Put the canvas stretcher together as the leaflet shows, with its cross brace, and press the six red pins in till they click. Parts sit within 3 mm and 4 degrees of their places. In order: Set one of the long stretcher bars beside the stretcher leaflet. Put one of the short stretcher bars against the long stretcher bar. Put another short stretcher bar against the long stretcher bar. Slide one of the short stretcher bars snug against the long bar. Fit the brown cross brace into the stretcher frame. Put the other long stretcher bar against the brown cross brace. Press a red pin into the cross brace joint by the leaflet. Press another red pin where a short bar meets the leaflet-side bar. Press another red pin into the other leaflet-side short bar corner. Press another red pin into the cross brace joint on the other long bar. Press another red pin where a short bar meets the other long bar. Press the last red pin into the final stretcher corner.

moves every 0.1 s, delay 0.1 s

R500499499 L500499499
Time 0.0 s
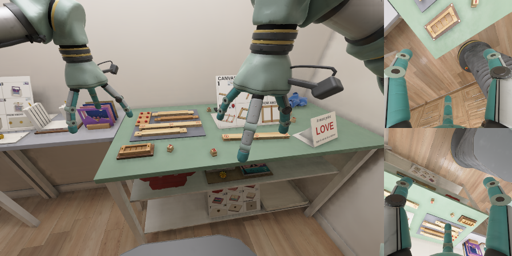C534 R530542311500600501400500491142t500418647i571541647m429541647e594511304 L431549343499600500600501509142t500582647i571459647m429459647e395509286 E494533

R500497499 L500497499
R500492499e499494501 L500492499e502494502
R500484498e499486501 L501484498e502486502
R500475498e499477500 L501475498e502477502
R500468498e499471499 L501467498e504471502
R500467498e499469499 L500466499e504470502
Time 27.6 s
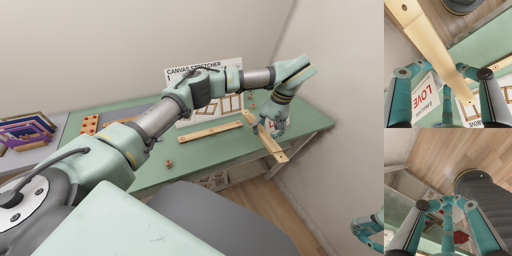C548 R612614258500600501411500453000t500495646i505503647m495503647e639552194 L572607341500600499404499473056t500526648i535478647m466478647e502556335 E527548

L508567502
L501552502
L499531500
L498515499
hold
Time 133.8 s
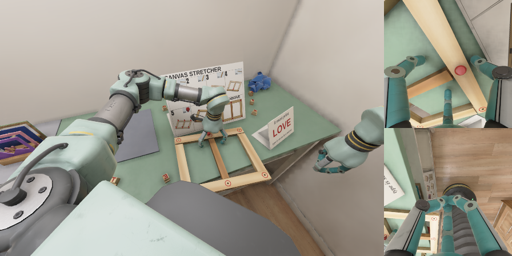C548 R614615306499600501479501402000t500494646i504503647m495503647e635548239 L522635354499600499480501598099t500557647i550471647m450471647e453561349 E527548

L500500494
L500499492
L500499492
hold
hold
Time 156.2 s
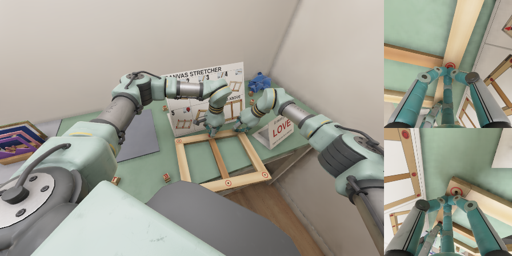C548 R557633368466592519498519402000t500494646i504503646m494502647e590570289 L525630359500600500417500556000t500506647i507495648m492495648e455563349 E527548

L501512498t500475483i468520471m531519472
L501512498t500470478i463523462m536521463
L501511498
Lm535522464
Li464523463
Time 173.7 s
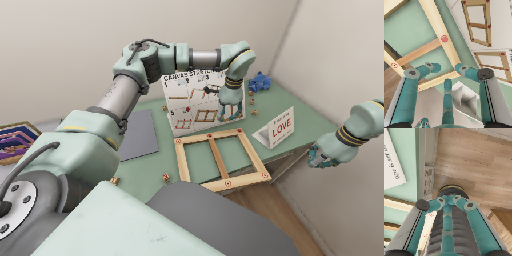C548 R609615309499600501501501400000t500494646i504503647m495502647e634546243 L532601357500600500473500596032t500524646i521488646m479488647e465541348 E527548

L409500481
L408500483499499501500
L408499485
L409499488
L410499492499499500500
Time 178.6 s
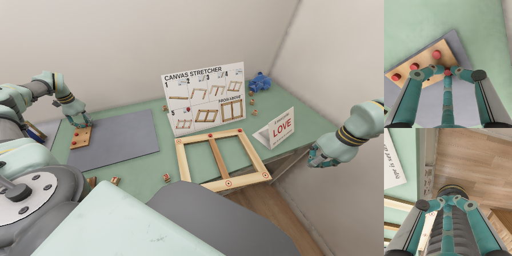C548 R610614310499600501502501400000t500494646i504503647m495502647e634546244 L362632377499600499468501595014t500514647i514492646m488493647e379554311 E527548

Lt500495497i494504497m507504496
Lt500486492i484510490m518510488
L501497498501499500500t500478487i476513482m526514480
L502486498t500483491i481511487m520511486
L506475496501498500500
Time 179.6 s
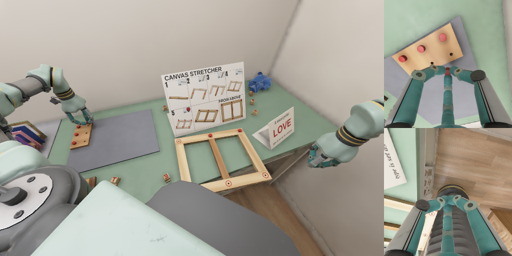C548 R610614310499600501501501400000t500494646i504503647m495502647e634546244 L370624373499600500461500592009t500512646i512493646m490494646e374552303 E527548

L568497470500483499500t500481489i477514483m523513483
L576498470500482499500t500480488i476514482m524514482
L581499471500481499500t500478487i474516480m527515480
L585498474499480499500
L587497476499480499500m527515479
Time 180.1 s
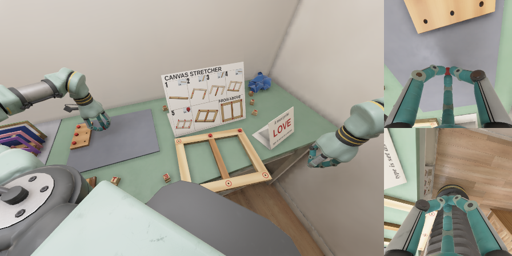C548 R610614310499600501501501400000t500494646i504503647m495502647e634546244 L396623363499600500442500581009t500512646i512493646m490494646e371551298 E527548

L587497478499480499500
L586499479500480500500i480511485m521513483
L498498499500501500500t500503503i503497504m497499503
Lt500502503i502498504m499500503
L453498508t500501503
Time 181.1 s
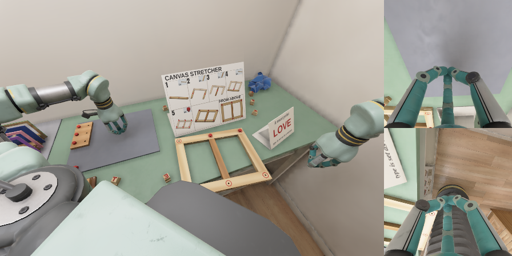C548 R610614310499600501501501400000t500494646i504503647m495502647e635546244 L416623358500600499430500572000t500507648i508496648m494496648e374551302 E527548

Lt500476485i473516478m528517477
Lt500475483i471517475m530518474
Lt500476484i472516476
Li472516476m529518475
hold
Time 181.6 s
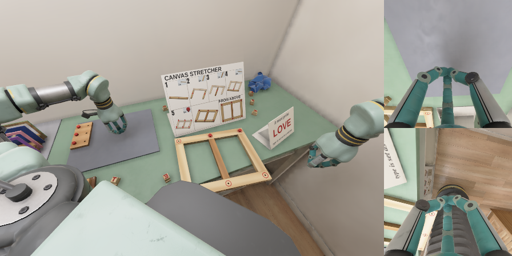C548 R610614310499600501502501400000t500494646i504503647m495502647e634546244 L416623358500600499430500572000t500505647i506497646m495496647e373551302 E527548

hold
hold
hold
hold
hold
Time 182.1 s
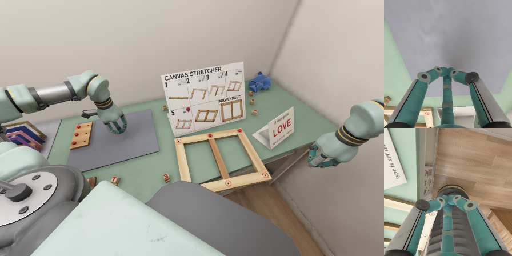C548 R610614310499600501501501400000t500494646i504503647m495502647e634546244 L416623358500600499430500572000t500505647i506497646m495496647e373551302 E527548

L499490497500501501500
L498482494500504502500t500480487i476514481m525516480
L493481488499511504500t500482489i478513484m522514483
L488487481497520506500t500484490i480511486m520513485
L481494473495530509500t500485491i482511487m519512486
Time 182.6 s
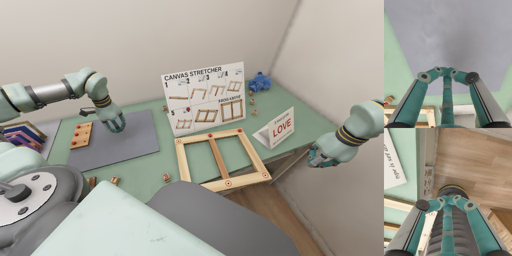C548 R610614310499600501501501400000t500494646i504503647m495502647e634546244 L415619357498600499433499574000t500505647i506496647m495496647e373551301 E527548

L476498468492537511500t500486492i483510488m518512487
L475498463490541512500i484510489m517511488
L475498461488543512500t500486492i484509489
L475498460486543511500t500487493m516511489e493497486
L473499460485543511500i485509490m516510489
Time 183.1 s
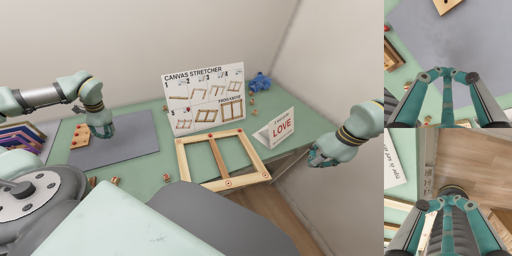C548 R610614310499600501501501400000t500494646i504503647m495502647e634546244 L406618345483598494474502597000t500506647i506496647m495496647e370548295 E527548

L472499460483542510500
L472500460482542510500t500487493
L472499460479541509500
L473498459478541509500i485508490
L473498459476540508500m515510490
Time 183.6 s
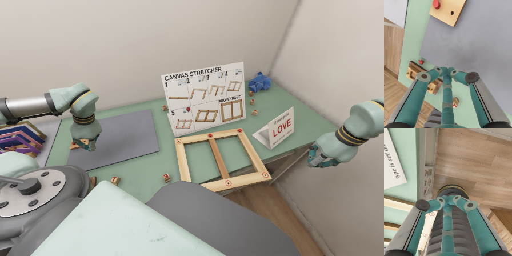C548 R610614310499600501501501400000t500494646i504503647m495502647e634546244 L394618329464592488529524593000t500506647i506497647m495496647e367545288 E527548

L473499459475539508500
L472500460474538507500
L473501462474536506500e501483494
L476508466475531505500e501490499
L481516472478525504500
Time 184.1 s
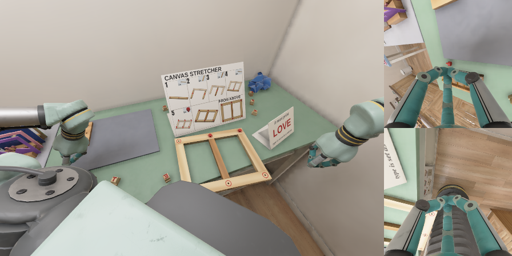C548 R610615310499600501501501400000t500494646i504503647m495502647e634546244 L383618314446582482565554554000t500506647i506496647m495496647e366537283 E527548

L487524480485517503500
L493527487491510502500
L497521493
hold
hold
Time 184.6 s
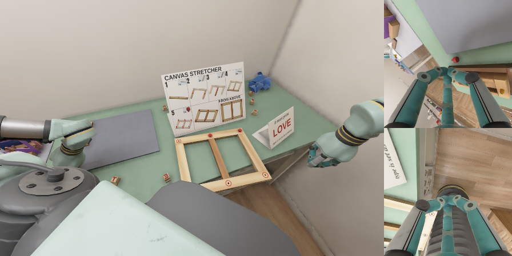C548 R610614310499600501501501400000t500494646i504503647m495502647e634546244 L377626306438576480572565525000t500506647i506496647m495496647e367538287 E527548

hold
hold
hold
Lt500489493i503498500m497499500
Lt500488493
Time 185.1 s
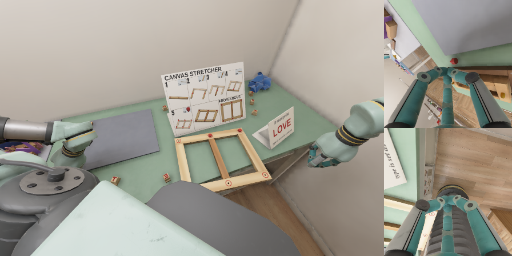C548 R610614310499600501501501400000t500494646i504503647m495502647e634546244 L377627306438576480572565524000t500506647i506496647m495496647e367539287 E527548

Lt500488493i503499500m496499500
Lt500488492i504500500m496500500
Lt500488492i504500500m496501500
Lt500489492i504500500m496500500
Lt500489491i504499500m496500500
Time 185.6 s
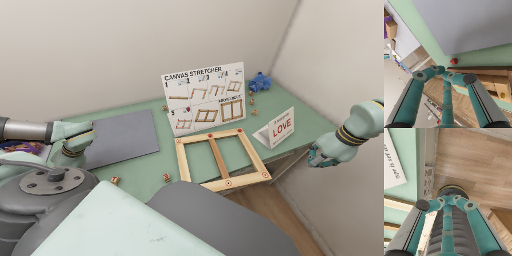C548 R610614310499600501501501400000t500494646i504503647m495502647e634546244 L377627306438576480572565525008t500494640i513492648m488492648e367539287 E527548

Lt500490491m497499500
Lt500490491i503498500m497499500
Lt500491490i503498500m497498500
Lt500495495i503498500m497498500
Li502499499m497498499
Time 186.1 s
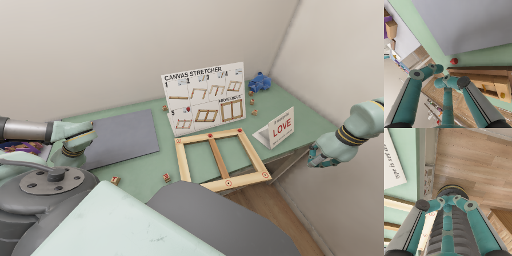C548 R610614310499600501501501400000t500494646i504503647m495502647e634546244 L377627306438576480572565525023t500478626i517490647m484491648e367539287 E527548

Lt500500499m497499499
Lm499499499
Lt500500499m500500499
Lt500499498
L500499499
Lt500499498
Lt500499498
L500499499t500499498
Lt500499498
Lt500499498
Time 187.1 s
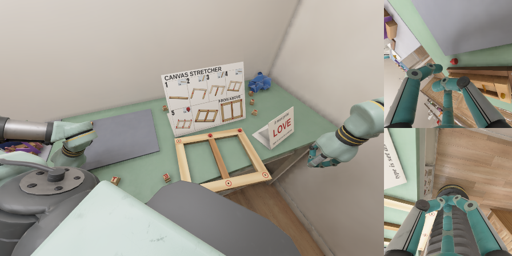C548 R610614310499600501501501400000t500494646i504503647m495502647e634546244 L377627306438576480572565525028t500476620i518490646m482490646e367539287 E527548

Lt500499497
Lt500499497i498501500m501501500
Lt500499496
Lt500499495
Lt500498494
Lt500498493
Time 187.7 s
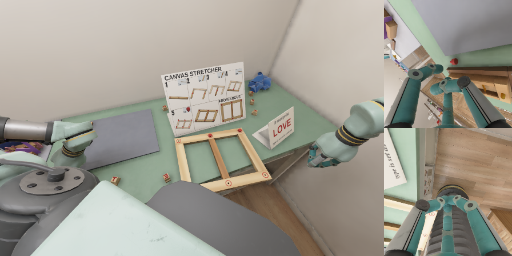C548 R610614310499600501501501400000t500494646i504503647m495502647e634546244 L377627306438576480572565525027t500474615i517490646m483490646e367539287 E527548

Lt500499493
Lt500499493
Lt500500497
Lt500500498
Lt500500497
hold
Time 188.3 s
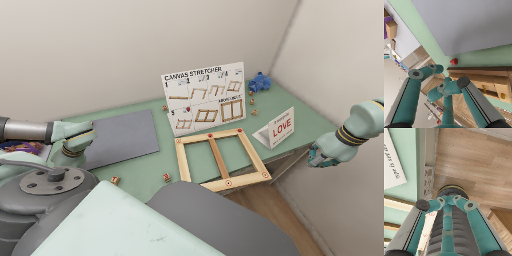C548 R610614310499600501501501400000t500494646i504503647m495502647e634546244 L377627306438576480572565525028t500472604i516491646m483490646e367539287 E527548

hold
hold
Li499501500m502501500
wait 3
Lt500500501
hold
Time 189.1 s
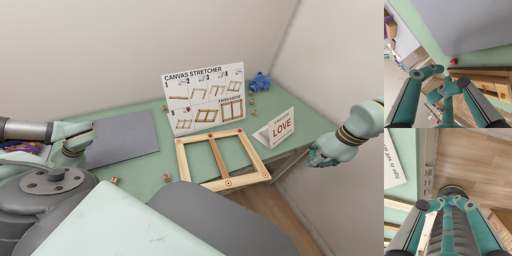C548 R610614310499600501501501400000t500494646i504503647m495502647e634546244 L377627306438576480572565525026t500472602i515491646m485491646e367539287 E527548

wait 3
Lt500500499
L500501498
L500503497500501500500
L501505497
L501506496500502499500
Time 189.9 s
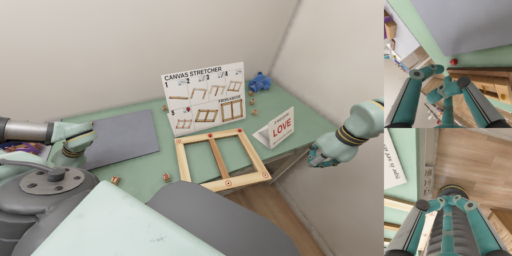C548 R610614310499600501501501400000t500494646i504503647m495502647e634546244 L377628306438576480572565524026t500472602i515491646m485491646e367539288 E527548

L501506496
L500506497
L500506499
L500506500
L500506500t500500501
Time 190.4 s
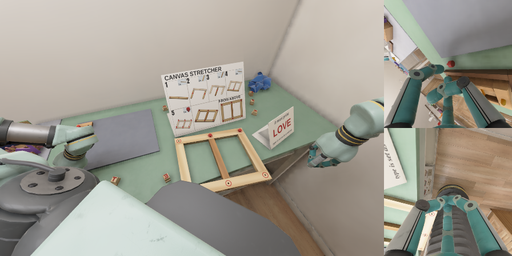C548 R610614310499600501501501400000t500494646i504503647m495502647e634546244 L377631305439577481573564523026t500472602i515491646m485491646e368540288 E527548

L501507500
L500507499
L500507499
L500506498
L500506498t500500499
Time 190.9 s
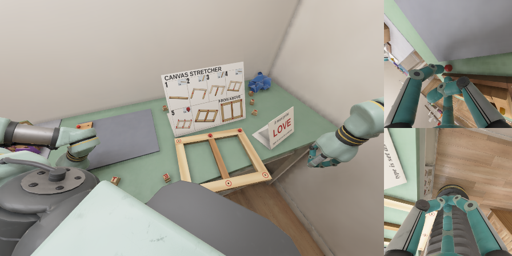C548 R610614310499600501501501400000t500494646i504503647m495502647e634546244 L377634306439576481573564523026t500472603i515491646m485491646e368542290 E527548

L501506498
L501505499
L501504499
L500503498
L500502498
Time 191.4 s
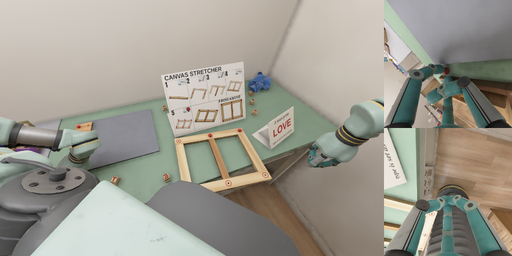C548 R610614310499600501501501400000t500494646i504503647m495502647e634546244 L377637306439577481573564523026t500472602i515491646m486491646e369543292 E527548

Li499500500m499501501
Lm498502501
L500500498i498501500m497503501
Lt500500501i498501501m496503501
Li498502501m495504501
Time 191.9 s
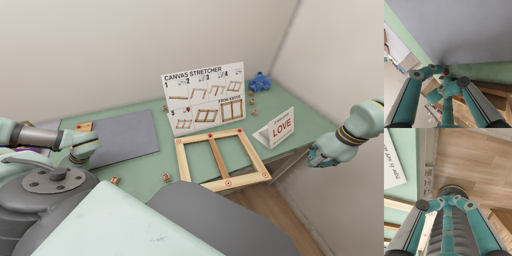C548 R610614310499600501501501400000t500494646i504503647m495502647e634546244 L377637306439577481573564523026t500472602i515491647m486491647e369544292 E527548

Li499502500m495503500
L500499499
Li502501499m494503499
Lt500500499i504500500
Li504501500m494502501
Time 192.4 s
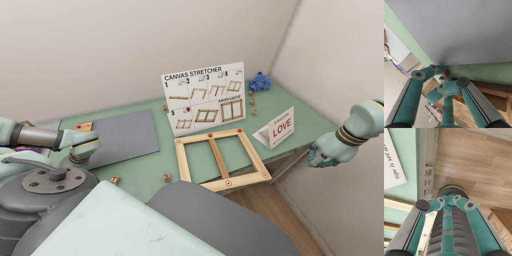C548 R610614310499600501501501400000t500494646i504503647m495502647e634546244 L377637306439576481573564523024t500472603i513492646m485492646e369543292 E527548

Li505501500m494501502
Lt500500501i506501501m496501502
Lt500500501m497501502
Li506500502m498501501
Lt500500499m498500501
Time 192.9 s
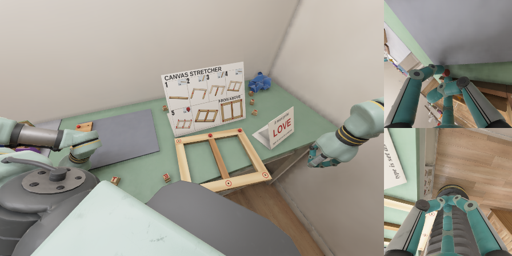C548 R610614310499600501501501400000t500494646i504503647m495502647e634546244 L377637306439576480573564523025t500472603i515492646m485492647e369543292 E527548

L500499498i505500502m497500501
L500498497i504500502
Li503500502m495500501
Lt500500501i502500502m495499501
Li501500501m494499501
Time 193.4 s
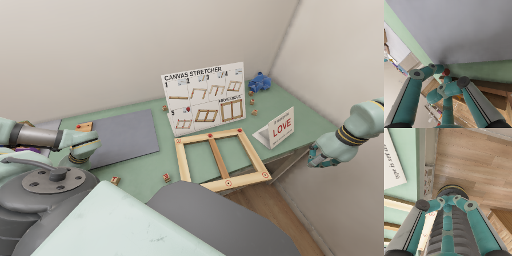C548 R610614310499600501501501400000t500494646i504503647m495502647e634546244 L377637305439577481573564523025t500471602i516492647m486492647e369543292 E527548

Li500499501m493499501
Li500499500m493499501
Li499499500m492499502
Li495502500m498501502
Li494503499m504503501
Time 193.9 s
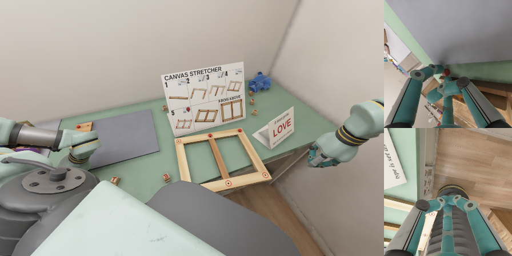C548 R610614310499600501501501400000t500494646i504503647m495502647e634546244 L377637305439577481573564523026t500471603i515491647m485491646e369543291 E527548

Li494504498m504503500
Li493505497
Li492505497
Lm502502500
hold
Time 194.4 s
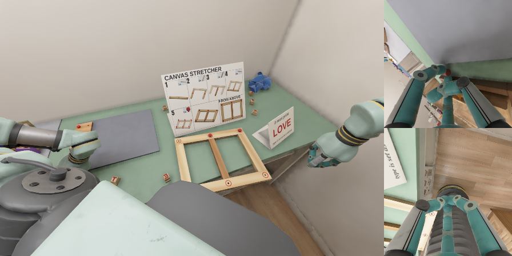C548 R610614310499600501501501400000t500494646i504503647m495502647e634546244 L377637305439576481573564523022t500472603i512494647m487493648e369543292 E527548

Li493503497
Lm503502499
hold
hold
hold
L500499499
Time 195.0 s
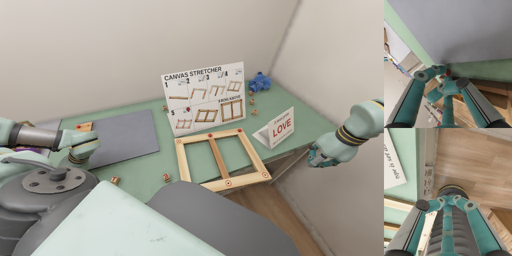C548 R610614310499600501501501400000t500494646i504503647m495502647e634546244 L377637305438576481573564523022t500471603i511494648m486493648e368543292 E527548

L498499499
L496499499
L494499498
L493499497
L492499497
L492499496
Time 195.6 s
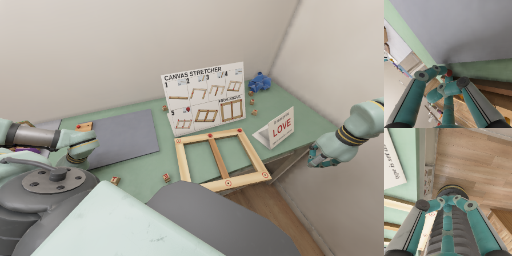C548 R610614310499600501501501400000t500494646i504503647m495502647e634546244 L375636305439577481573564523021t500471603i510495647m485494648e368542291 E527548

L492499496
L492500496
L492500496
L492500496
L493500496t500501498
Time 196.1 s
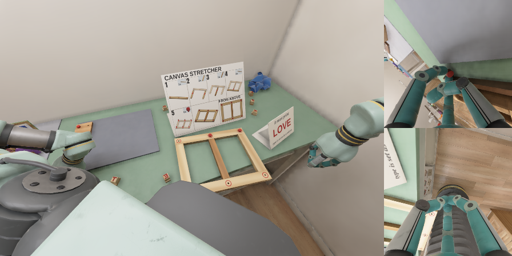C548 R610614310499600501501501400000t500494646i504503647m495502647e634546244 L372636304439576481573564523020t500471603i509496646m485494648e368541289 E527548

L493500496t500500499i497501499m504502499
L492499497m504503500
L492499497i498500500
L492499498t500501499i498501499
L492498499
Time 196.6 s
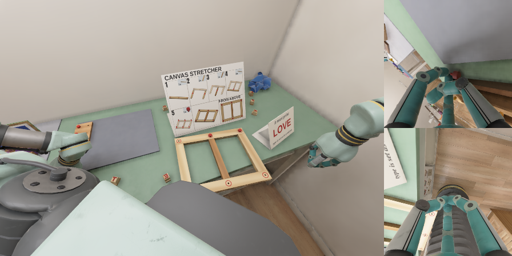C548 R610614310499600501501501400000t500494646i504503647m495502647e634546244 L369637303439577481573564523015t500472602i505497645m489496648e368539287 E527548

L502498499
Lt500501498
L506499499t500500498
Lt500500499
hold
